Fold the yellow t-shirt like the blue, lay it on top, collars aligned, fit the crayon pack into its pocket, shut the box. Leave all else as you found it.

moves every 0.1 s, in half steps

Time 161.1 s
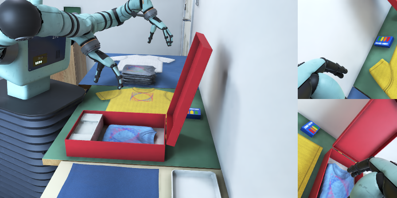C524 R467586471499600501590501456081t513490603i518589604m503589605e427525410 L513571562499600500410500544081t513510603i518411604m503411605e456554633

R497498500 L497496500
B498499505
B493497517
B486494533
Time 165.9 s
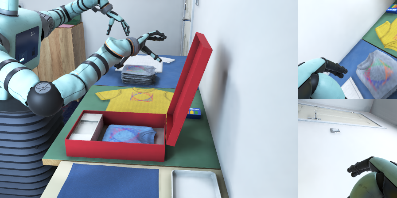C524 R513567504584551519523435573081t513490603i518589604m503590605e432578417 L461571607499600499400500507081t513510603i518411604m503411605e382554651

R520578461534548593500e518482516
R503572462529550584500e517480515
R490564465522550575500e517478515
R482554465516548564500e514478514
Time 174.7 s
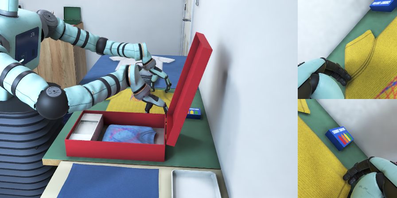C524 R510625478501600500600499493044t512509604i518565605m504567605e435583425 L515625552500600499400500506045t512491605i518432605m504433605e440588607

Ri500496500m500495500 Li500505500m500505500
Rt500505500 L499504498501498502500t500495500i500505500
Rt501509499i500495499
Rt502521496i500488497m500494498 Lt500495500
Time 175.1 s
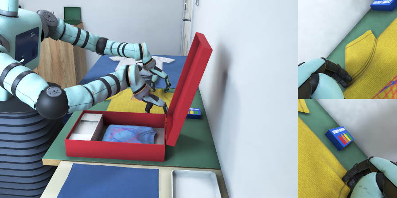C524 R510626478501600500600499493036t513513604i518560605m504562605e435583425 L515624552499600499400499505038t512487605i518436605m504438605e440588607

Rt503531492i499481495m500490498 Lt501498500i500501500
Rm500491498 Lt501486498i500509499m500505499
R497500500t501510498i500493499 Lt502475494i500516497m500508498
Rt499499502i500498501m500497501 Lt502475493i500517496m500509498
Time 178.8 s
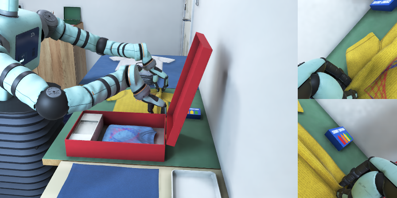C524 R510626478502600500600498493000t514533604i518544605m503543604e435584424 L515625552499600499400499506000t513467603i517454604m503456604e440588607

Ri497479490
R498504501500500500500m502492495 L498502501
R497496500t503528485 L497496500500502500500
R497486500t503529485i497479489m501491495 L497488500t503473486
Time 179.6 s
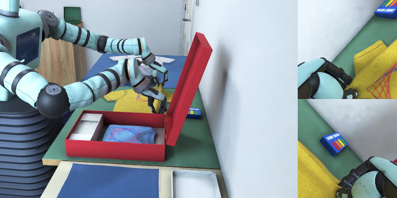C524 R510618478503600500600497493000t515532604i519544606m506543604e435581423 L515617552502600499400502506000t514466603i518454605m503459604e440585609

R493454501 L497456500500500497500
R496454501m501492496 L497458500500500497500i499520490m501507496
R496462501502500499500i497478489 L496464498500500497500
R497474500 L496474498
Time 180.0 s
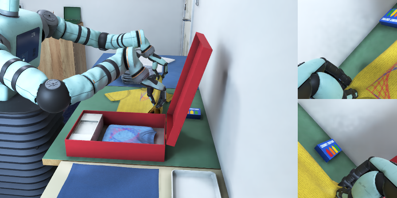C524 R509609478504600500600496494000t515533604i518544606m506541604e436577422 L515609552504600499400504506000t514466603i517454605m503459604e442582610

R497484500499500498500 L496484498
hold
hold
hold
hold
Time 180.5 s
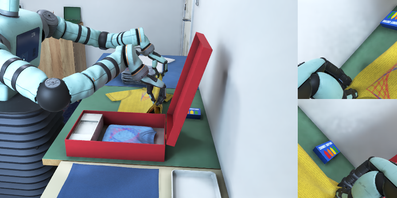C524 R509607478504600500600496494000t515532604i518543606m506541604e436576422 L515607552504600499400504506000t514466603i517454605m503459604e442581610

R498488501 L497488500500500497500
R498478501500500497500 L498476501499500496500
R498466501 L500462503499500496500
R498456501501500494500 L498454501501500494500
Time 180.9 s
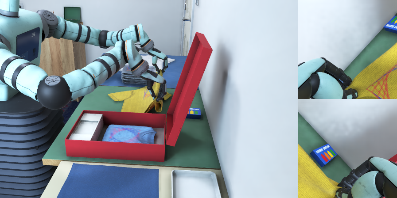C524 R509602478506600500600494494000t515532604i518543606m506541604e437574422 L515601552507600499400507506000t514466603i517454605m503459604e442579610

R498452501e504474502 L498452501501500494500
R500454500499502496500 L500450503501500494500
R500454500501500494500 L501452504499500496500
R501456502501500494500 L503456503499500496500
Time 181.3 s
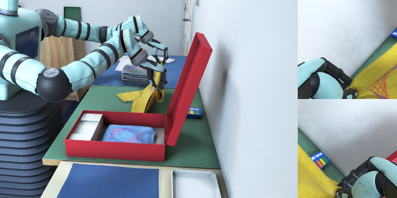C524 R510592479510599500599490493000t515532604i518543606m506541604e438569422 L515591553511599499401511506000t514466603i517454605m503459604e443574611

R506454501499500496500 L505452503499500493500
R507452502501500494500 L504452502499500493500
R505452503499500493500 L503452500499500493500
R507452502498500491500 L504452499499500493500
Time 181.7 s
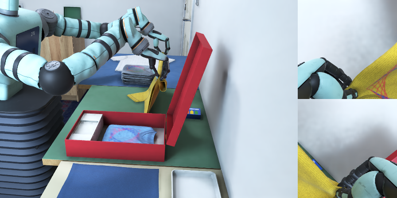C524 R512582479515599499599485493000t515532604i518543606m506541604e439564423 L517581553516599498402516506000t514466603i517453605m503459604e444570611

R508452501499500493500 L507452499499500493500
R510450497499500493500 L510454500501500492500
R510452497498500491500 L514454499501500492500
R513454497500500490500 L516452497499500493500
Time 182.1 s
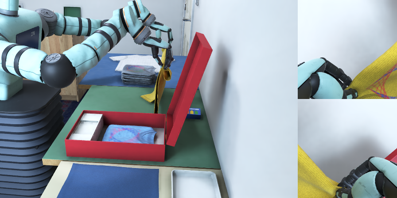C524 R515572479521598499598479493000t515532604i518543606m506541604e441560424 L521571553522598498403522506000t514466603i517453605m503459604e446566609

R515456496501500492500 L516452497498500491500
R515458496499500493500 L516456497498500491500
R517460496498500491500 L519460498500500490500
R520460497500500490500 L520462497500500490500
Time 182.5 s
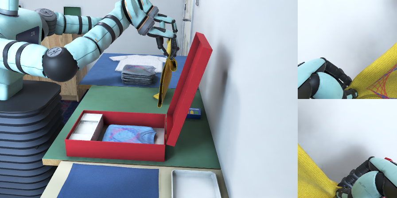C524 R520563478526596499596474494000t515532604i518543606m506541604e442556426 L525562553528596498404528506000t514466603i517453605m503459604e448562607

R522462495500500490500 L523462497500500490500
R527464496500500487500 L526462497498500488500
R530466496499500486500 L529466497500500487500
R533468497497500487500 L533470497500500487500
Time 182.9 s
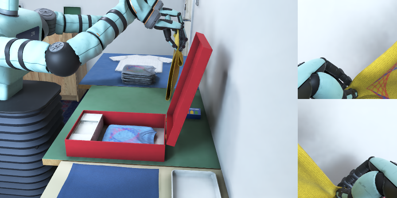C524 R527556478535594498594465494000t515532604i518543606m506541604e443553429 L532555552536593498407536506000t514466603i517453605m503459604e450559603

R536474500498500488500 L535474495497500487500
R536482500500500487500 L535482495498500488500
R537486498500500487500 L537486496500500487500
R536490494498500488500 L537488496500500487500
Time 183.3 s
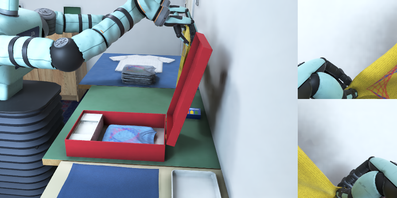C524 R537553477542591497590458494000t515532604i518543606m506541604e445551433 L542552552543590497410544506000t514466603i517453605m503459604e452557599

R531494493500500490500 L530492496500500490500
R520496497499500493500 L522494498499500493500
R509496498 L510496500
R500496500500500497500 L500496500
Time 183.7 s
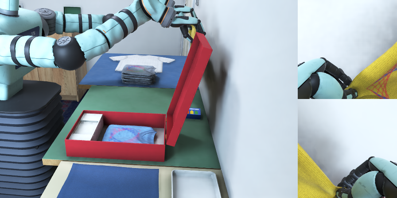C524 R541552477546589497589454494000t515532604i518544606m506541604e445551436 L547551551547588497412547506000t514466603i517453605m503459604e453557596

hold
hold
hold
hold
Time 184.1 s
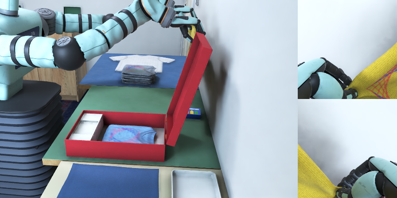C524 R541552477546589497589454494000t515532604i518544606m506541604e445551436 L546551551547588497412547506000t514466603i517453605m503459604e453557596

hold
hold
hold
hold
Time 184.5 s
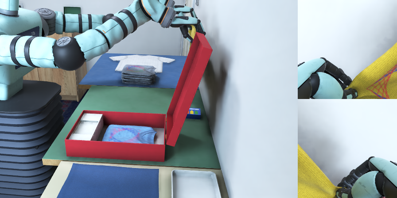C524 R541552477546589497589454494000t515532604i518544606m506541604e445551436 L546551551547588497412547506000t514466603i517453605m503459604e453557596

hold
hold
hold
hold
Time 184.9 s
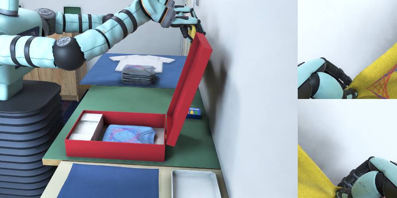C524 R541552477546589497589454494000t515532604i518544606m506541604e445551436 L546551551547588497412547506000t514466603i517453605m503459604e453557596

hold
hold
hold
hold
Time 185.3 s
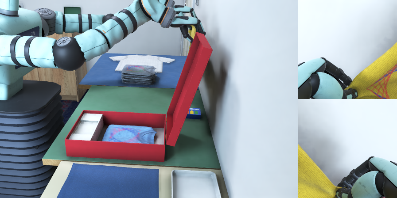C524 R541552477546589497589454494000t515532604i518544606m506541604e445551436 L546551551547588497412547506000t514466603i517453605m503459604e453557596

hold
hold
hold
R494506499 L494506499
R492516499501500502500 L492516499498500501500
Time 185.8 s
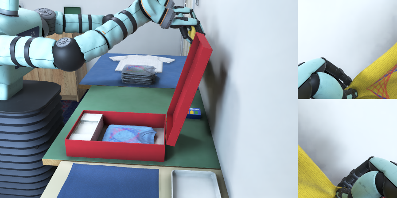C524 R541554477546589497589454494000t515532604i518544606m506541604e445552435 L546552551547588497412547506000t514466603i517453605m503459604e453557596

R489524499500500503500 L488526497500500503500
R483528498 L483530498500500503500
R477526500500500503500 L474528500500500503500
R473522501e495512484 L467520501500500503500
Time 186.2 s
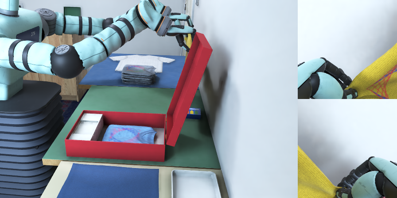C524 R537560477544590497590456494000t515532604i518544606m506541604e444556433 L542559551545589496411545506000t514466603i517453605m503459604e451562599

R464516503 L461514503
R458514503500502503500 L458514505500500503500e489512524
R458514503 L460516504
R458516503501500504500 L461518503500500503500
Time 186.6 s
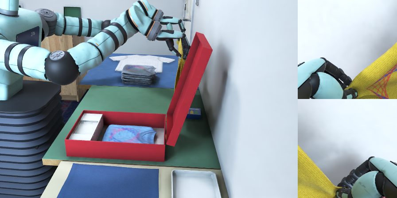C524 R529564477543590497590457494000t515532604i518544606m506541604e442559427 L533564552544590496410544506000t514466603i517453605m503459604e448565605

R461518503 L463518502501500504500
R464518503 L464518503
R463518502501500504500 L464520503501500504500
R463518502 L464520503
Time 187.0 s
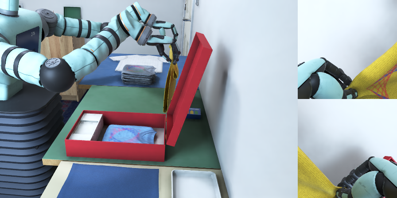C524 R521569478541591498591459494000t515532604i518544606m506541604e440562423 L526569552542591497409542506000t514466603i517453605m503459604e445569609

R466520502500500503500 L466518502500500503500
R468520502500500503500 L466518502500500503500
R467522503501500504500 L466520502501500504500
R465522505501500504500 L466522502501500504500
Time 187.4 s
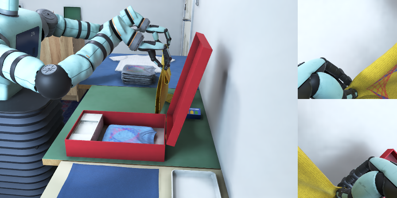C524 R514575479539592498592461493000t515532604i518544606m506541604e438566421 L518574553540592497409540506000t514466603i517453605m503459604e442572613

R466522502 L467522501
R466522502500500503500 L467520501500500503500
R468524502501500504500 L467522501501500504500
R471524503501500504500e494508492 L468524502501500504500
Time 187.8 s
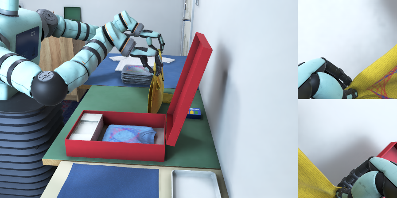C524 R507581479537593498593463493000t515532604i518544606m506541604e436570418 L512579553538592497408538506000t514466603i517453605m503459604e439576616

R470524501500500503500 L468524502
R467522501500500503500 L468524502501500504500
R467522501500500503500 L468522502
R468524502501500504500 L467522501500500503500e489506512
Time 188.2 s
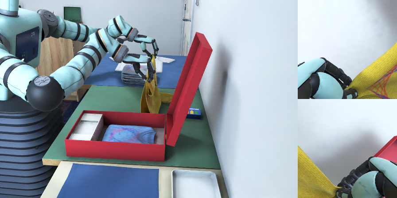C524 R500586479535594498593465493000t515532604i518543606m506541604e433572416 L505585554536593497407536506000t514466603i517453605m503459604e436579619

R470524504501500504500 L468524502500500503500e486508511
R470526504498500504500 L470526504501500504500e485512510
R470524501500500503500 L471526503501500504500
R470524501500500503500 L473526501
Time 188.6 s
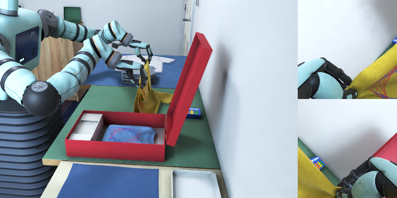C524 R494593480533594498594467493000t515532604i518543606m506541604e431576414 L499592554534594497406534506000t514466603i517453605m503459604e433581622

R477520500500500503500 L477520500500500503500
R483514501 L484514503
R490506500 L490506500
hold
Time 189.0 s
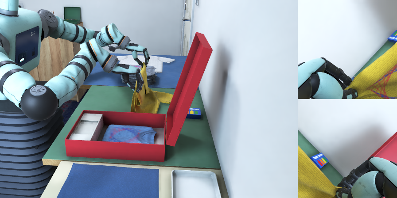C524 R491596480532595498595468494000t515532604i518543606m506541604e430578414 L496595554533594497406533506000t514466603i517453605m503459604e430583623

L497496500
hold
hold
hold
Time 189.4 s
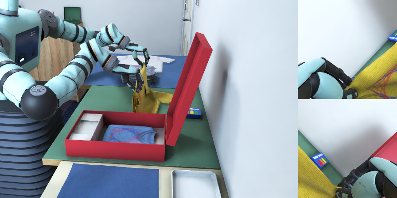C524 R491596480532595498595468494000t515532604i518543606m506541604e430578414 L496595554533594497406533506000t514466603i517453605m503459604e430583623

hold
hold
R492502499 L493500501
R484508500501500502500 L486506498501500502500
R477514500 L479512499
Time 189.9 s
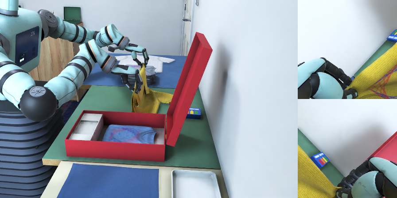C524 R490597480531595498595469493000t515532604i518543606m506541604e429579413 L495596554532595497406532506000t514466603i517453605m503459604e430583623

R473518501500500503500 L474518500500500503500
R470520504 L473520504
R470522504 L473520504501500502500
R471524503500500503500 L471520503503500503500
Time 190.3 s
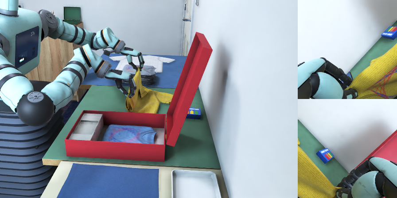C524 R484602481530595498595470493000t515532604i518543606m506541604e427583413 L489601555531595497405531506000t514466603i517453605m503459604e427586625

R473524504 L473520501
R473522504 L473522501500500503500
R471522503501500502500 L470522501
R471522503501500504500e491510495 L470522501501500502500
